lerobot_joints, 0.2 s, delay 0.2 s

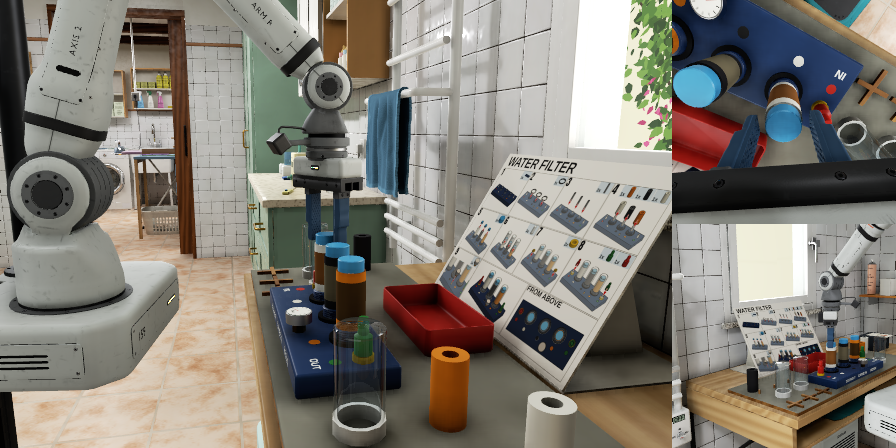R joints -5 9 127 0 44 -36, 442 35 148, 0 0 -100, -65 76 0, 49. Torso joints 455. Base. Camera 422 -761 309, 4 98 -18, 100 -4 0
{"j1.pos": -5.1, "j2.pos": 9.2, "j3.pos": 127.3, "j4.pos": 0.3, "j5.pos": 43.5, "j6.pos": -35.9, "grip.pos": 44, "t1.pos": 455.0, "forward.pos": 0.0, "left.pos": 0.0, "turn_left.pos": 0.0}

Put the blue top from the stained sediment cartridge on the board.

{"j1.pos": -5.1, "j2.pos": 9.2, "j3.pos": 127.2, "j4.pos": 0.3, "j5.pos": 43.5, "j6.pos": -35.9, "grip.pos": 20, "t1.pos": 455.0, "forward.pos": 0.0, "left.pos": 0.0, "turn_left.pos": 0.0}
